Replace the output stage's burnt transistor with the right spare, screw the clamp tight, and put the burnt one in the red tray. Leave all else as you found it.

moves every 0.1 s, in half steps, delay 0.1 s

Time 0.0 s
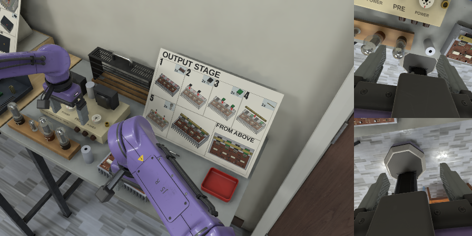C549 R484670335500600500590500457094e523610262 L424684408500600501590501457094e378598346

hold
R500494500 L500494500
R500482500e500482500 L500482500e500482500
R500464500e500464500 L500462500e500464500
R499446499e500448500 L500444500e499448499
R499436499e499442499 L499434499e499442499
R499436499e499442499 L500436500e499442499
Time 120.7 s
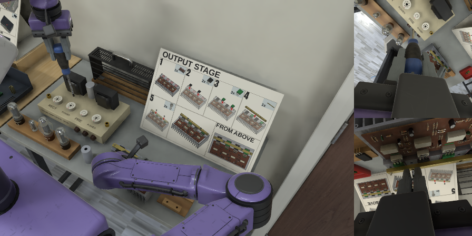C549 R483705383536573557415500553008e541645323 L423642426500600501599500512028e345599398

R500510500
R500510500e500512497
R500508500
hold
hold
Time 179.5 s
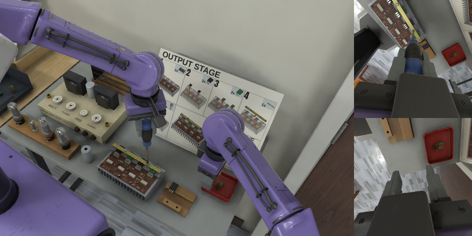C549 R530685357500600500553500585046e556627277 L484667381499600502599501515028e410574374

L499500501500660500500e478544589
L499500501500658500500e481548586
L499500501500658500500e483554580
L499500501499660499500e486558574
L499500501500660500500e490564570
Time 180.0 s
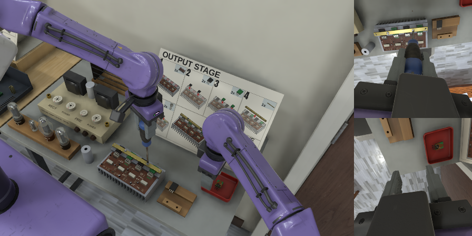C549 R530685357500600500553500585046e556626277 L484667382501600502557501418028e405583391

L499500501500660500500e494566563
L500500503500660500500e498568558
L500500503500660500500e501568550
L500500503500660500500e502568545
L501500501500660500500e504568539
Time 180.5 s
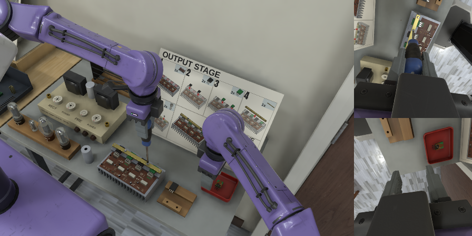C549 R530685357500600500553500585046e556626277 L484667383502600499451500413028e404596404

L501500501500660500500e508568535
L501500501501660499500e510568531
L501500501501660499500e510568528
L501500501501660499500e511570524
L501500501501660499500e512570519
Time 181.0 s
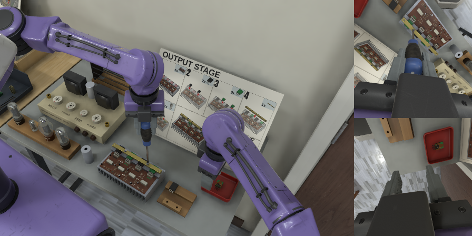C549 R530685357500600500553500585046e556626277 L485667383500600498400501505028e405609411

L503502500500660497500e513570515
L503502500500660497500e515570511
L503502500500660497500e514570508
L501502499500660497500e517572505
L501502499500660497500e517572502
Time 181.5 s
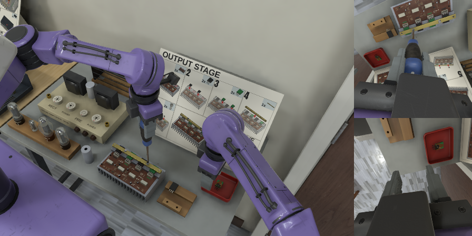C549 R530685357500600500553500585046e556627277 L486667382499600498461501592028e408623414

L501502499499660499500e517572499
L501502499499652499500e518568495
L501500499499610499500
L500500497499562499500
hold
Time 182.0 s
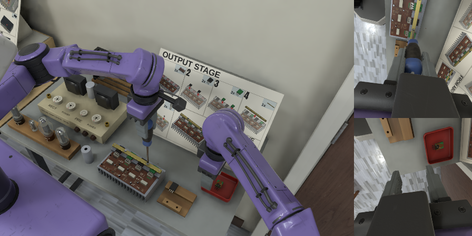C549 R530685357500600500553500585046e556627277 L485667381498600499555502584028e412636413

hold
hold
L501500499
L501494499
L501484499
L500478500499474499500
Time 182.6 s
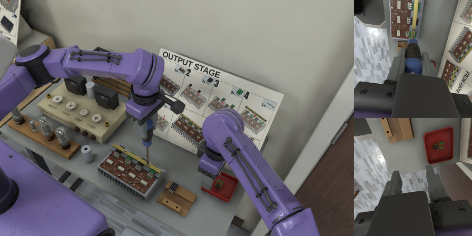C549 R530685357500600500553500585046e556627277 L485666381498600499560502580028e412637413

L499482501500426500500
L500490503500382500500e483444504
L500496503501354501500e482438502
L500500503501344501500e482436499
L500500503501342501500e481430496
